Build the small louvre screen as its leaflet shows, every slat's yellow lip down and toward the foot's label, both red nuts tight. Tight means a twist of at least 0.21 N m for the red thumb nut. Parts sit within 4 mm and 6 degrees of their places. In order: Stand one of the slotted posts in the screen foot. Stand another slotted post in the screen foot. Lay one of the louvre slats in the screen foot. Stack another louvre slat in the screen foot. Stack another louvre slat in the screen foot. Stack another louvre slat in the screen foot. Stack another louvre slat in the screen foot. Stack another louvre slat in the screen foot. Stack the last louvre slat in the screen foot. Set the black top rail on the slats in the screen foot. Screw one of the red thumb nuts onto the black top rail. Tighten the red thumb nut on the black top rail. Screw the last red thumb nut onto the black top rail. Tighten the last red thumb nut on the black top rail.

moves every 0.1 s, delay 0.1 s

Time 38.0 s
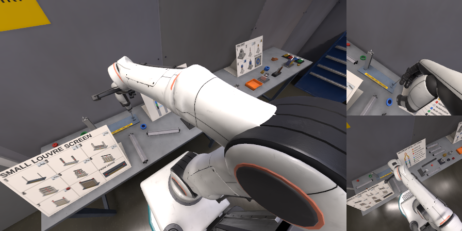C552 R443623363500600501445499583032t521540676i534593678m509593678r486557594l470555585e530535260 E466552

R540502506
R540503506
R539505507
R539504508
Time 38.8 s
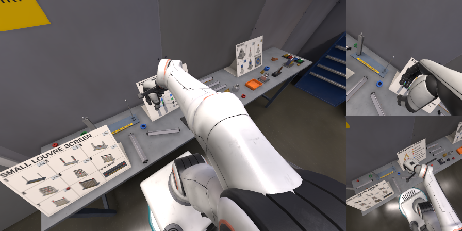C552 R475625368499600501445499583032t521540676i534593678m509593678r486557594l470555585e524538245 E466552

R530506508
R515504504
R504501501
hold
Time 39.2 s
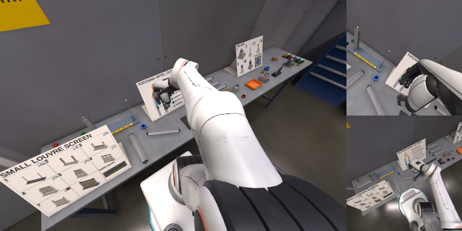C552 R485627371500600501445499583032t521540676i534593678m509593678r486557594l470555585e517538245 E466552

hold
hold
hold
hold
R499500500
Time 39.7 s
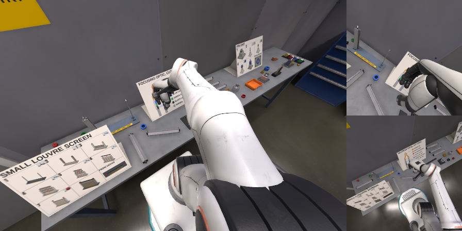C552 R485627371501600501445499583032t521540676i534593678m509593678r486557594l470555585e518538245 E466552

hold
hold
hold
R501500503
R502501506
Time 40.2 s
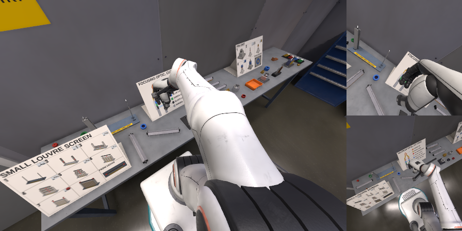C552 R485627371501600501445500583032t521540676i534593678m509593678r486557594l470555585e518538246 E466552

R503502511
R504502514
R507502517
R510503518
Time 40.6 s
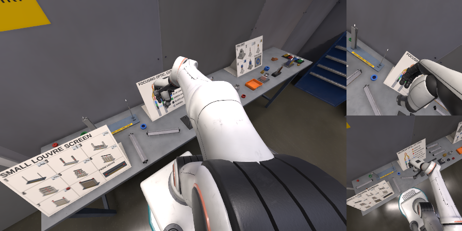C552 R486628375501600501445500583032t521540676i534593678m509593678r486557594l470555585e517536250 E466552

R516503517
R521503516
R525503513
R527504511
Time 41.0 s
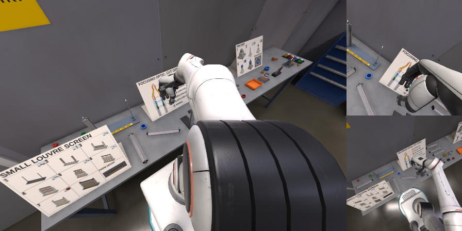C552 R494629383500600501445500583032t521540676i534593678m509593678r486557594l470555585e514533261 E466552

R527504507
R527504504
R527504502
R526504502
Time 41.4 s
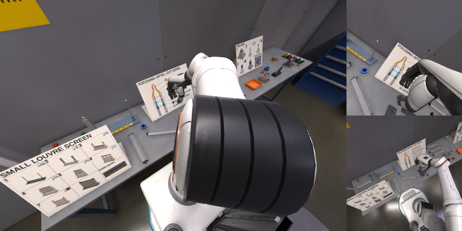C552 R506631386500600501445499583032t521540676i534593678m509593678r486557594l470555585e512532265 E466552

R526505502
R526505502
R525505499
R524505494
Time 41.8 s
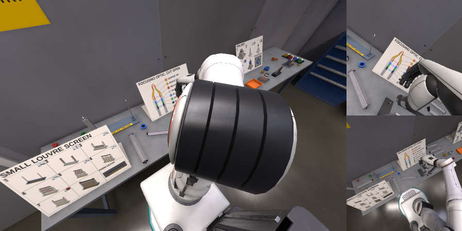C552 R516633387500600501445499583032t521540676i534593678m509593678r486557594l470555585e512532269 E466552

R524506489
R522508486
R519509487
R514509490
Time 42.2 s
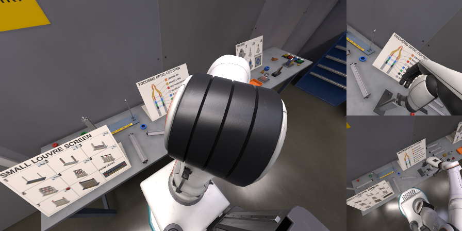C552 R527636383500600502445499583032t521540676i534593678m509593678r486557594l470555585e511532270 E466552

R509510493
R505510495
R502508498
R501505499
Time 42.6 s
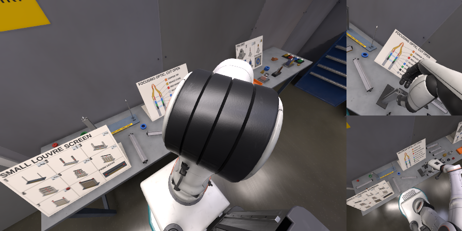C552 R531641379500600501445499583032t521540676i534593678m509593678r486557594l470555585e511532272 E466552

R500503500
R500502500
R500505500
R500508500
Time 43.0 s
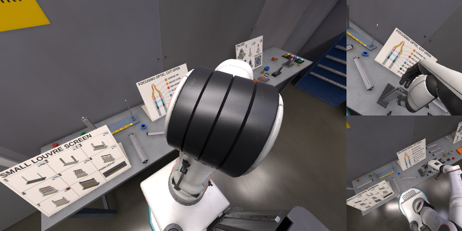C552 R531642379501600501445499583032t521540676i534593678m509593678r486557594l470555585e511532272 E466552

R500509499
R500509499
R500508499
R500507500
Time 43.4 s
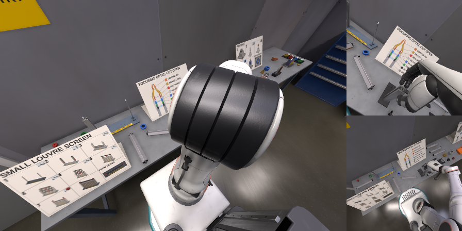C552 R532646379501600501445500583032t521540676i534593678m509593678r486557594l470555585e512531274 E466552

R500505500
R500503500
R500502500
hold
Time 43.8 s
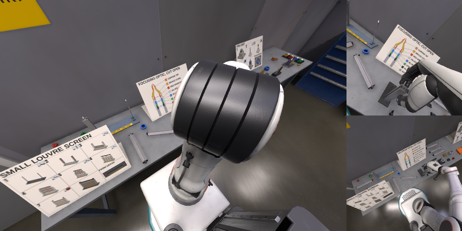C552 R532648379501600501445500583032t521540676i534593678m509593678r486557594l470555585e513531276 E466552

hold
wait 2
R498500499t500502500i499499500m500498500
R497501499i499500500m500499500
Rt501508498i499497499m500497499r500500497l500501497
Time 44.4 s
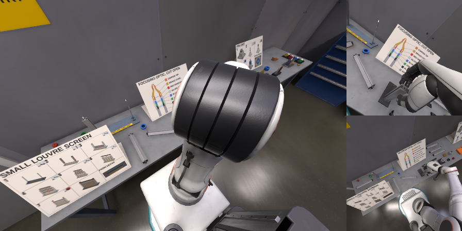C552 R531649379501600501445500583030t521541676i534592678m509592678r486557594l470555585e513531276 E466552

Rt500499500i500501500m500501500r499500500l500501500
Rt500505499i500498500m500497499r500500499l500500499
Rt501511497i500495499m500494498r500501496l501500497
Rt500499501i500500501m500500501r500500501l501499501
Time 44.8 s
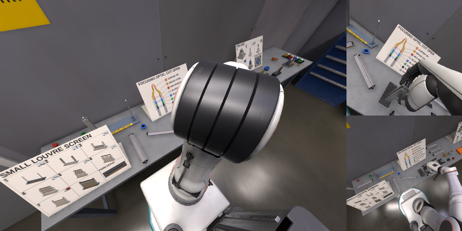C552 R531649379501600501445500583026t521544676i533592677m509591677r486557593l470556584e513531276 E466552

Rt500493502i500498501m500502502
Rt500498501i500501501m500501501r500500502l500500502
Rt501511497i500495498m500494498r500501497l500501497
Rt500501500i500498500m500498500r500500501l500500501
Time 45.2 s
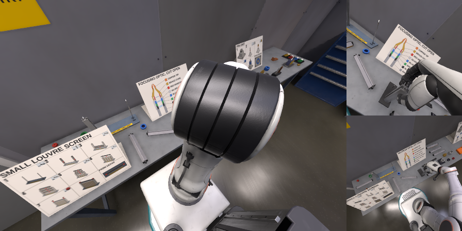C552 R531649379501600501445500583023t522545676i533589678m509590678r486557593l470555584e513531276 E466552

Ri500500501m500496500r500499502l500500501
Rt500502500i500499500m500499500r500500501
Rt501513497i499494498m499495498r500500496l501501497
Rt501519495i499491497m499492497l501501496
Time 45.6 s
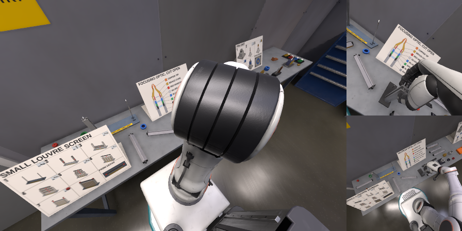C552 R531649379501600501445500583018t522547676i533587678m509586677r486557593l470556584e513531276 E466552

Rm499491496r500500496
Ri499491497r500500496l501501496
Rt501516495m500491496r500500496
Rr500501496l500501497
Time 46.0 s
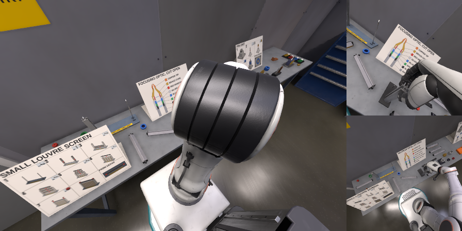C552 R531649379501600501445500583015t522550676i533586678m508586677r486557588l470557580e513531276 E466552

Rr500501496l500501497
hold
Rr499501496l500501497
hold
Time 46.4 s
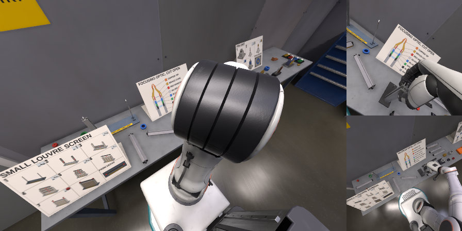C552 R531649379501600501445500583015t522550676i534586677m509586677r486558583l470558575e513531276 E466552

hold
R499498500r500502498l500501499
R499496500
R500492499
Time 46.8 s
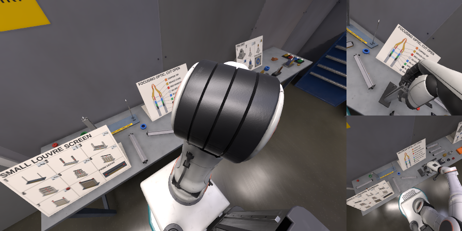C552 R531649379501600501445500583015t522550676i534586677m509586677r486560580l469560573e513531275 E466552

R500488499
R500483500
R500479500
R499475501
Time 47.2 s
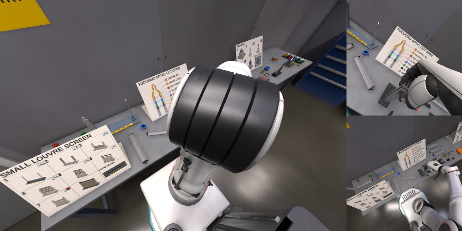C552 R531644379501600501445499583015t522550676i534586677m509586677r486560580l469560573e511532273 E466552

R497474503
R491474506
R486473509
R484475511
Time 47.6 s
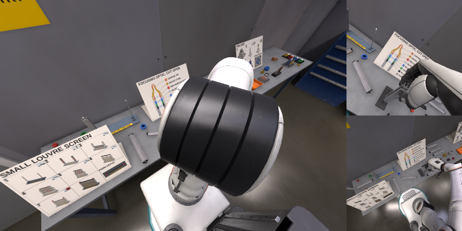C552 R529633380501600501445499583015t522550676i534586677m509586677r486560580l469560573e509532268 E466552

R483476512
R484474512
R484472512
R483473512
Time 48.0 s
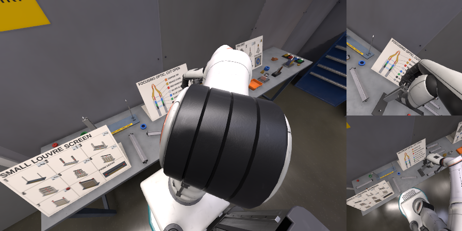C552 R522622385501600501445500583015t522550676i534586677m509586677r486560580l469560573e510532266 E466552

R481476511
R477478506
R473481501
R471483499
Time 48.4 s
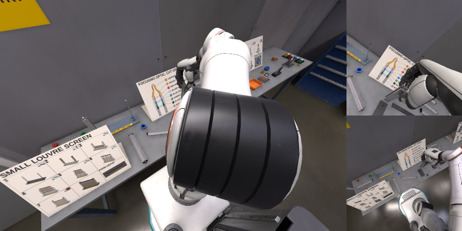C552 R512611390501600501445500583015t522550676i534586677m509586677r486560580l469560573e511533264 E466552

R471485499
R471484499
R470484500
R471485501
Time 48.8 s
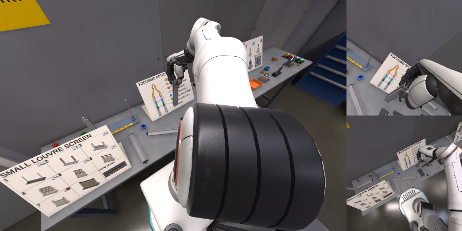C552 R500605390501600501445500583015t522550676i534586677m509586677r486560580l469560573e513533261 E466552

R471485501
R471485500
R471486500
R470484500
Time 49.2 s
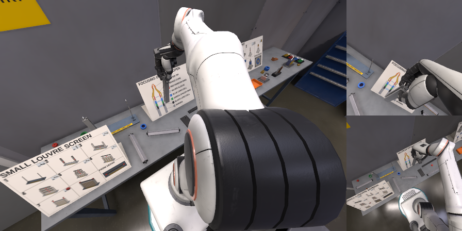C552 R485598390501600501445500583015t522550676i534586677m509586677r486560580l469560573e516533261 E466552

R470483500
R470484500
R470485500
R469488499
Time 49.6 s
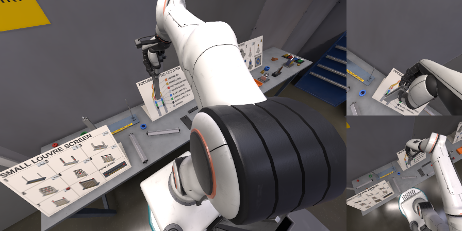C552 R474592390501600501445500583015t522550676i534586677m509586677r486560580l469560573e518533263 E466552

R469491499
R468493500
R469494501
R469494502
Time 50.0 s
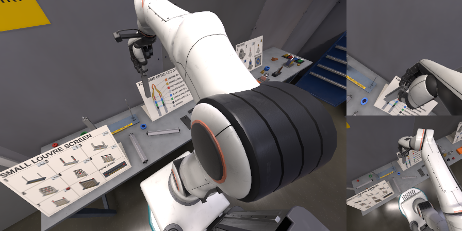C552 R459588390501600501445500583015t522550676i534586677m509586677r486560580l469560573e519532268 E466552

R468493502500499501500
R468492502
R468492502
R468492502
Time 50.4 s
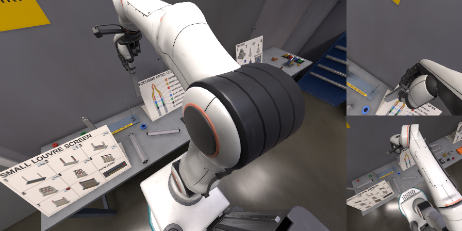C552 R443585391501600500444501583015t522550676i534586677m509586677r486560580l469560573e515531277 E466552

R470493502
R472497502
R477503501
R481507500
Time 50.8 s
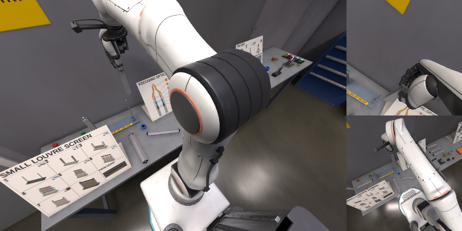C552 R430583392501600500444501583015t522550676i534586677m509586677r486560580l469560573e511532283 E466552

R486510498
R492510498
R497509499
R499506499
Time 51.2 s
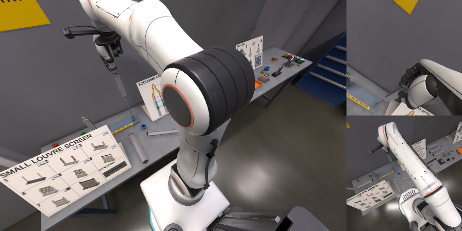C552 R424588392501600501444500583015t522550676i534586677m509586677r486560580l469560573e510532285 E466552

R500503499
R501501500
R502501500
R502503499
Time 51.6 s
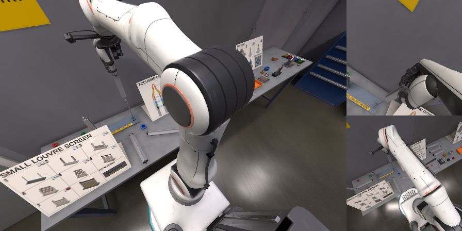C552 R424590392501600501444500583015t522550676i534586677m509586677r486560580l469560573e510532285 E466552

R501504499
R501504500
R502504500
R502503499
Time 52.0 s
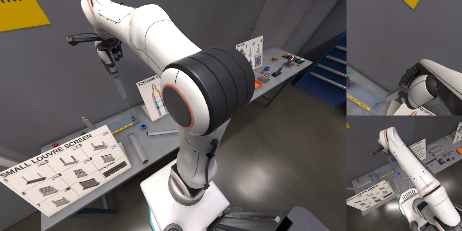C552 R424592392501600501444500583015t522550676i534586677m509586677r486560580l469560573e510532284 E466552

hold
R501500499
hold
hold
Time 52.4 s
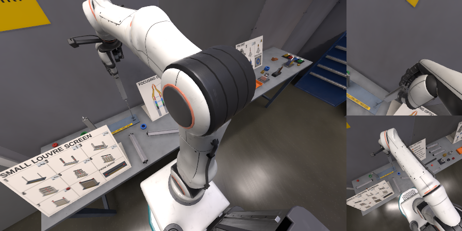C552 R424593392501600501444500583015t522550676i534586677m509586677r486560580l469560573e510532284 E466552

hold
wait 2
R502498499
hold
hold
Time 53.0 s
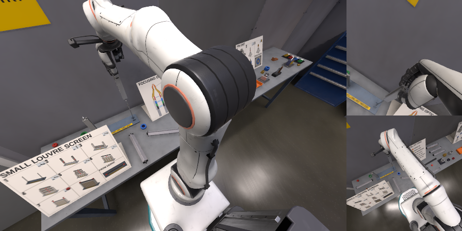C552 R424593392501600501444500583015t522550676i534586677m509586677r486560580l469560573e510532284 E466552

R501498499
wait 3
R501499499
R501500499
R501501499
hold
R502500499
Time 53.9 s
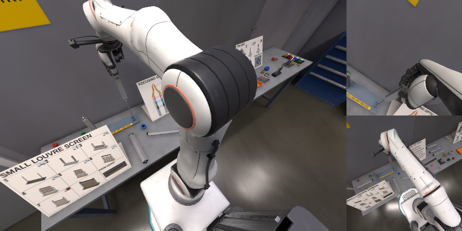C552 R424594391501600501444500583015t522550676i534586677m509586677r486560580l469560573e510532284 E466552

R502500499
R502501500
R501501500
R501501500
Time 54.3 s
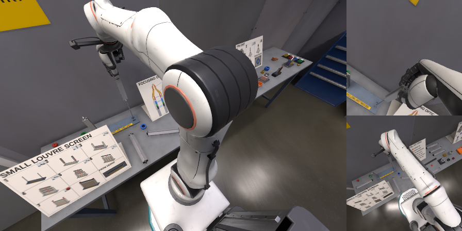C552 R425594391501600501444500583015t522550676i534586677m509586677r486560580l469560573e510532284 E466552

R501501499
R501501499
R501501499
hold
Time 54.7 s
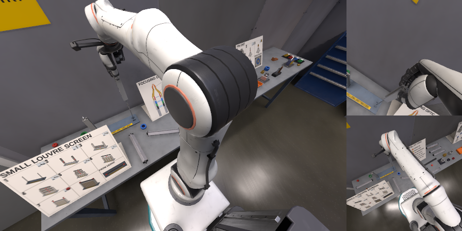C552 R425596391501600501444500583015t522550676i534586677m509586677r486560580l469560573e510532284 E466552

R501500499
R501500499
R501501499
hold
